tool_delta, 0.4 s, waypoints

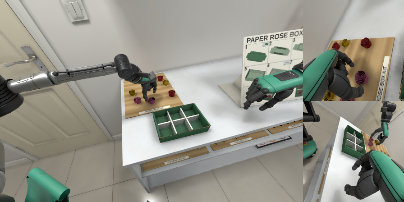R 340 314 270, -14 99 1, -99 -14 8, 25, tips 14 19 125, 15 75 125, 7 43 74, -10 40 66, -22 40 59. L -39 347 424, 0 100 0, -55 0 -83, 36, tips 15 -11 124, 15 -82 125, 6 -44 74, -10 -40 66, -22 -39 60. Base. Head 23 29. Camera 1191, -7 68 73, 100 10 0

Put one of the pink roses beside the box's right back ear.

R500500500500500500501t500500500i500500500m499500500r500500500l500500500 L500500528500500500499t500500500i500499500m501500500r499500500l500500499 B500500500
